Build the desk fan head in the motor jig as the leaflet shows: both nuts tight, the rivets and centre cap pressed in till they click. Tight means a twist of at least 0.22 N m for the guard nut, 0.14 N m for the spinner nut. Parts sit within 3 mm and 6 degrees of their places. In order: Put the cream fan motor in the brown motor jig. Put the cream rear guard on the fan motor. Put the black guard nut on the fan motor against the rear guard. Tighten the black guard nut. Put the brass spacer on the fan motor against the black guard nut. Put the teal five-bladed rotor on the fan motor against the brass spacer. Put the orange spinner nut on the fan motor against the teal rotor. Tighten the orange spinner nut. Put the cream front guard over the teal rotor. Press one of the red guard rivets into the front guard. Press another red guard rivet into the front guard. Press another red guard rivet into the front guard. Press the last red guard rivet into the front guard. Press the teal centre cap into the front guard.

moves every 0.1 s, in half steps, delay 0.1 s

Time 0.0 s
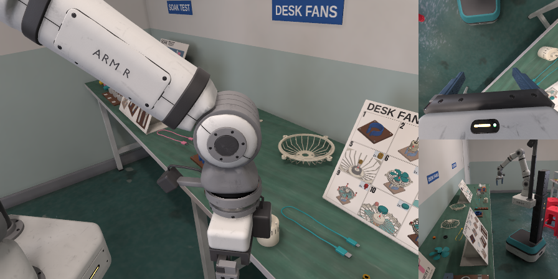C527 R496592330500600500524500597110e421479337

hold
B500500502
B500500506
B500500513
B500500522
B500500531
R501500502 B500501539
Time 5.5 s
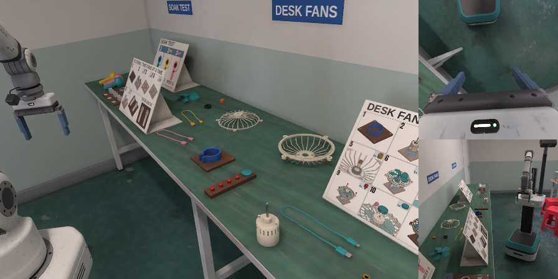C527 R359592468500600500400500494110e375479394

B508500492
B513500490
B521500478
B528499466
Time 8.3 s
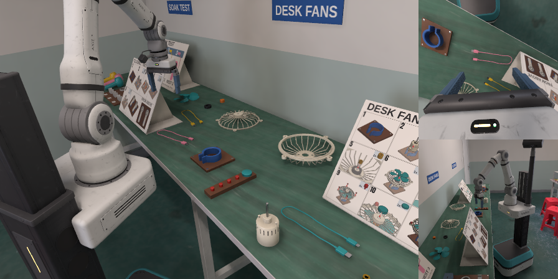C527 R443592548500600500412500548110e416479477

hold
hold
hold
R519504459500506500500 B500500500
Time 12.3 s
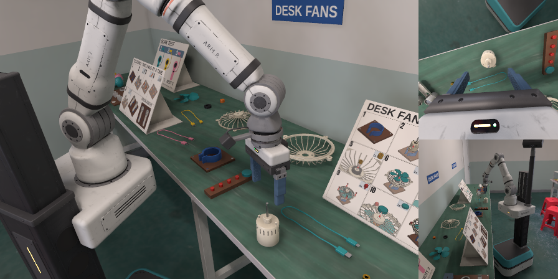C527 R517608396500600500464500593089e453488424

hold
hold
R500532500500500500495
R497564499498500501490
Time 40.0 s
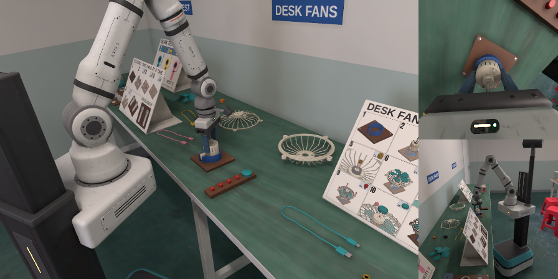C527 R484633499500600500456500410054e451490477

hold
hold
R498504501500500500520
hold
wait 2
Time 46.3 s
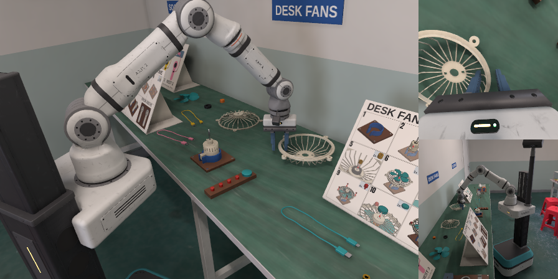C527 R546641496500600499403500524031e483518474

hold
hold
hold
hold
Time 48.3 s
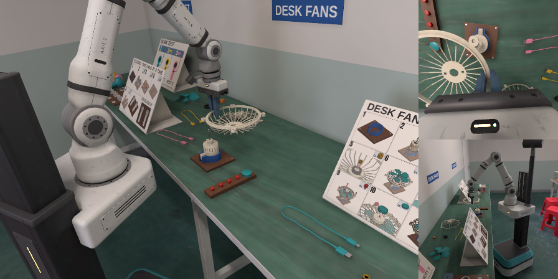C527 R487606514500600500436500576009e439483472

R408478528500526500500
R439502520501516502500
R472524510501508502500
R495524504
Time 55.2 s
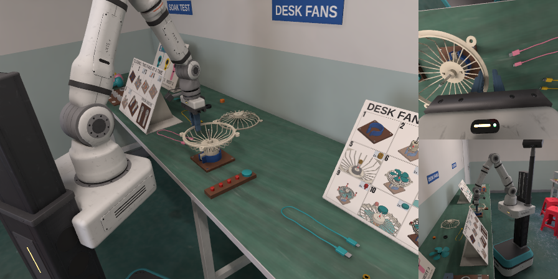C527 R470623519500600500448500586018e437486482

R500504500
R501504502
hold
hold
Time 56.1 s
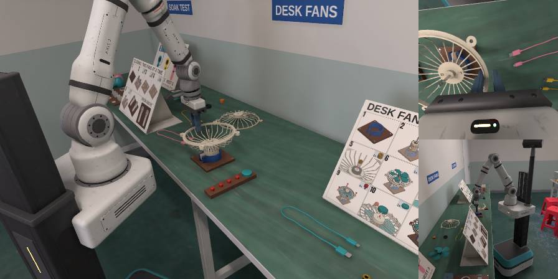C527 R471623520500600500448500586023e437486482

R506498492498500501504
R506498492
R502504499500500500504
hold
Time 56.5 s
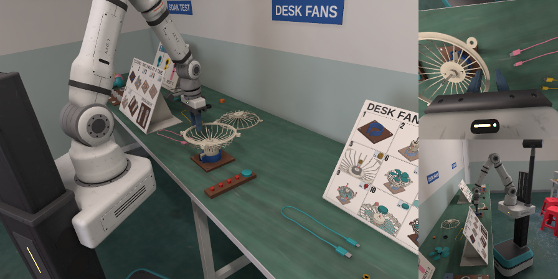C527 R471623519500600499448500586031e438486481

hold
hold
hold
hold
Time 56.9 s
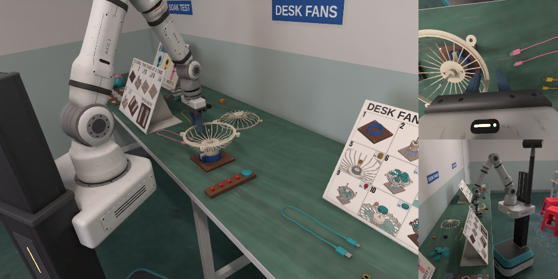C527 R471623519500600500448500586035e438486482

R500472500
R502446506500498500505
R505444532501494497500
R507466561502490495504
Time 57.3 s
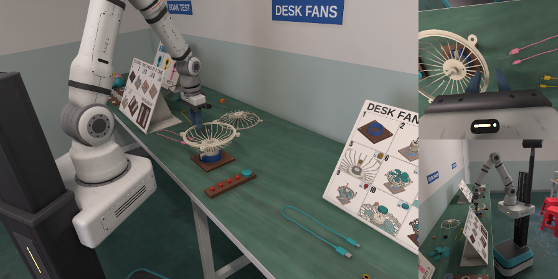C527 R471618520500600500448500585035e435484479

R509490592502486495500
R509502603504482494500
R507506608506482494500
R504506607506482494504
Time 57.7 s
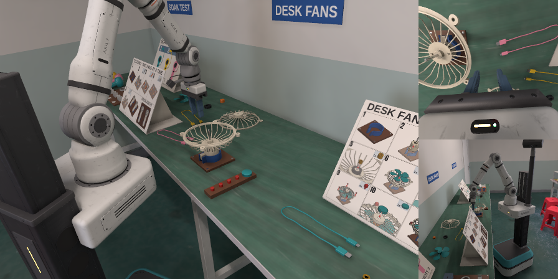C527 R473614535503600502440501580039e434486485

R507508608506482494500
R510510607508480493506
R511510609508480493500
R509508609508482493500
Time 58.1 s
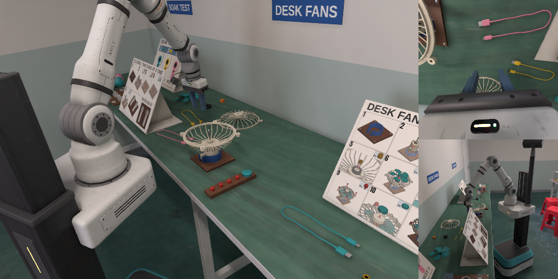C527 R474616557507600506431501572045e435492496

R509508614508482493500
R509510616509482495503
R509512614509482495500
R508514612509482495500
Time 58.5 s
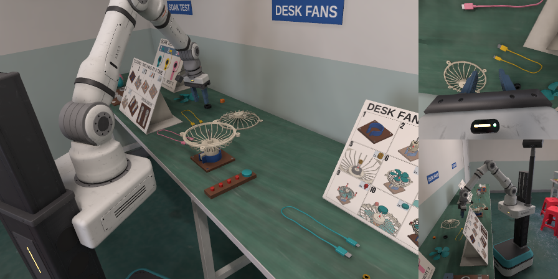C527 R476618579510599512422501562048e436502507

R509512609509482495500
R513508608509482495504
R511506609509482495500
R507506610509482495500
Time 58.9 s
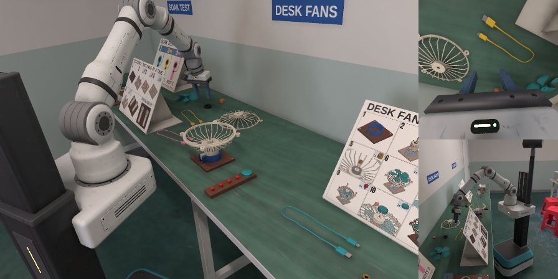C527 R478620602512598518415500552052e438514519

R505510609509482495500
R505516604509482497500
R507534580508486497500
R507548550506492498505
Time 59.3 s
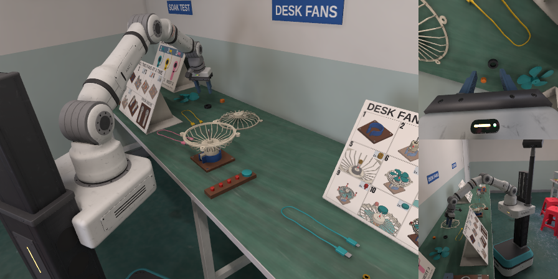C527 R479622623512596525409501541052e439530529

R504536522504496499500
R501514508
hold
R499500498500500500505
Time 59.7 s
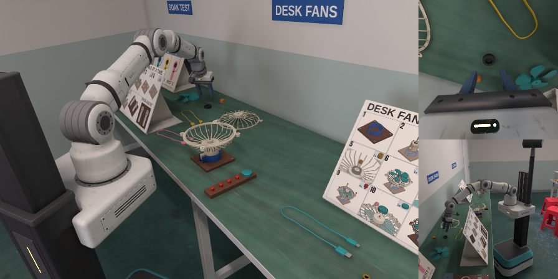C527 R479629630512595528407500537052e440540533

R502500499500500500505
hold
R500500500500500500497
hold
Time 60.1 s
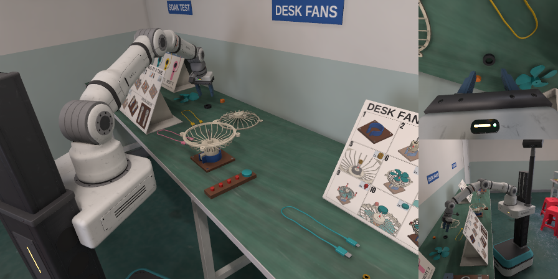C527 R480629630512595528407500537057e440541533

hold
R499498498
hold
hold
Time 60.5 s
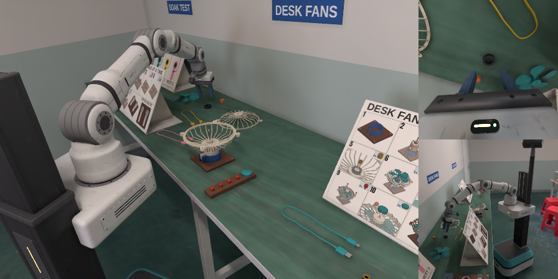C527 R479629630512595528407500537054e440541533

R499524504
R501548508
R500562511502500499500
R501554510
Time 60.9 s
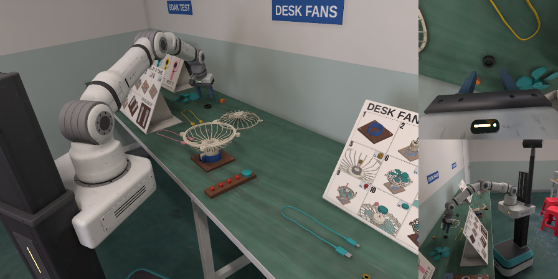C527 R479633631511595527407500537054e440544534

R500544506
R499538504
R499524503
hold
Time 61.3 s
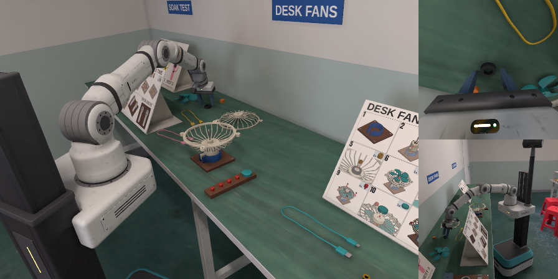C527 R479643632512595528407500537054e441551536

hold
R499498498501500502478
hold
R500498500500500500500
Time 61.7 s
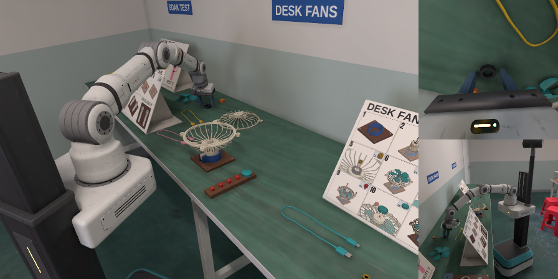C527 R479644632512595529407500537054e441552536

R500500500
hold
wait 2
R499500498500500500494
hold
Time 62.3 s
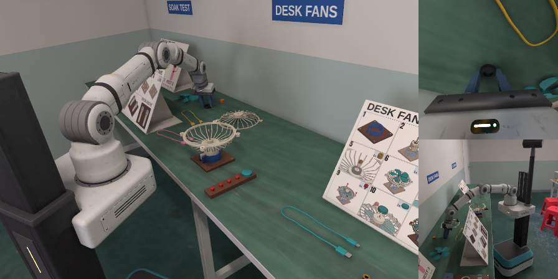C527 R479644633512595529407500537036e441552536

hold
hold
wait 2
R502470493500496500500
R503442484500490500500
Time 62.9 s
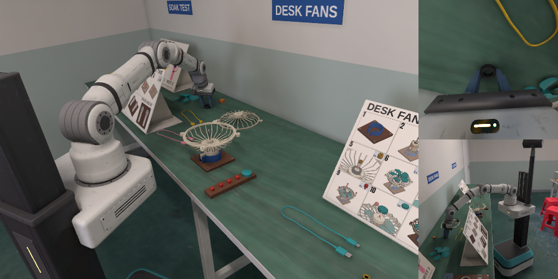C527 R479644632512595529407500537035e441552536

R505424466500478500500
R504434446498468501500
R504442433498462501500
R499446424500460500500
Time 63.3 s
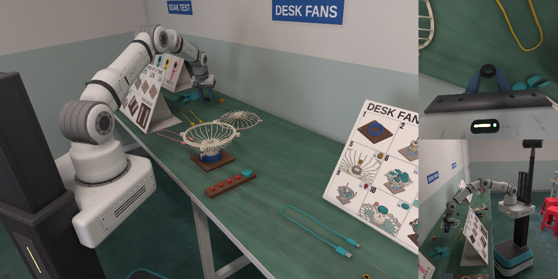C527 R480631625507595530402500521035e442538531

R497454418500458500500
R497462414498458501500
R499474409498458501500
R500482404498458501500
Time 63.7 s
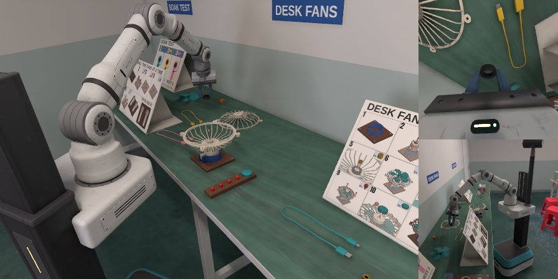C527 R480622608498595531400501492035e443520521

R501486400498458501500
R500486398498458501500
R499484401498458501500
R499482403498458501500
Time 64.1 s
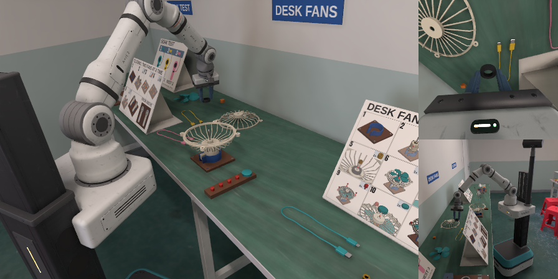C527 R480619588489595529407500464035e445509510

R502480404498458501500
R504480403500458500500
R503480401500458500500
R501482402500458500500
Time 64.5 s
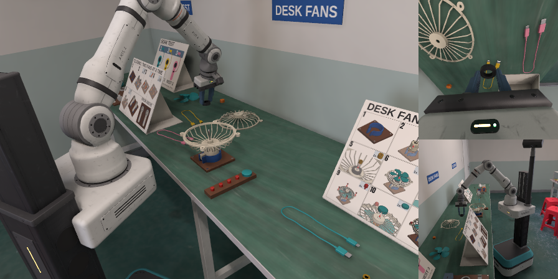C527 R481615569482595525421501439035e447501500

R500484404498458501500
R501484406498458501500
R502486404498458501500
R501486400498458501500
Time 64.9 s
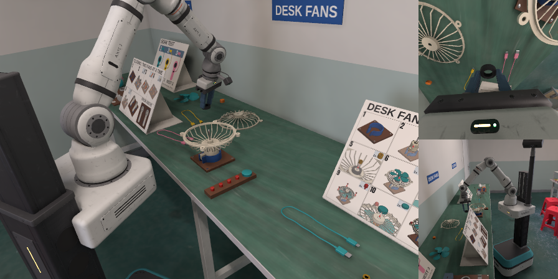C527 R481612550475595518442500419035e447494490

R502488399498458501500
R503488401500460500500
R503486401500460500500
R503482401498458501500
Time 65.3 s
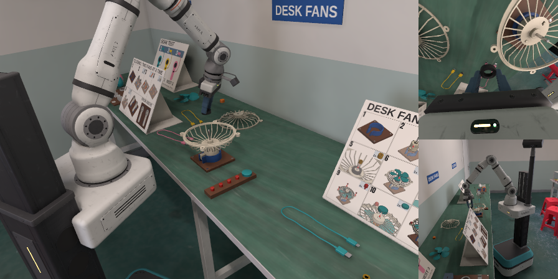C527 R481609530471595511467501406035e447490481

R503480401497458499500
R507482400497458499500
R506486402500460500500
R503494414498464501500
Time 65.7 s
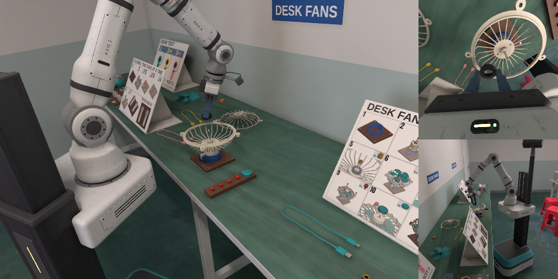C527 R482606510470595502495500400035e445486473

R504512439498474501500
R502532465497484499500
R504548486
R501554497
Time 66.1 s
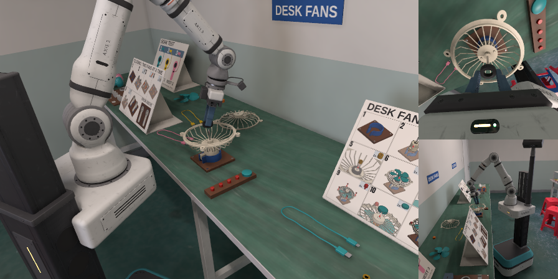C527 R483609499470595496512500401035e446485469

R499558503
R499556503
R498538501
R500516500
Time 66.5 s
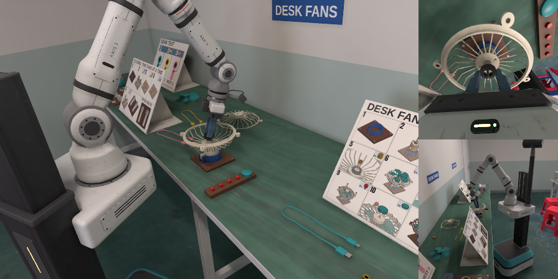C527 R483621499470595496512499401035e452489473

hold
hold
hold
R503500501
R505500502
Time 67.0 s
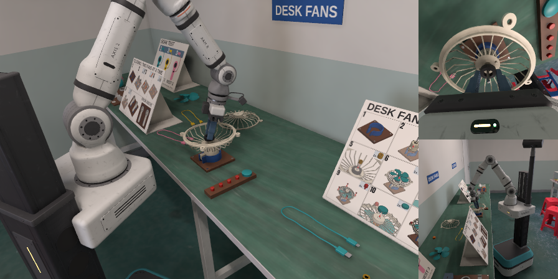C527 R483622499470595496511499401035e453490474

R504502501
R502504499
hold
R500504500
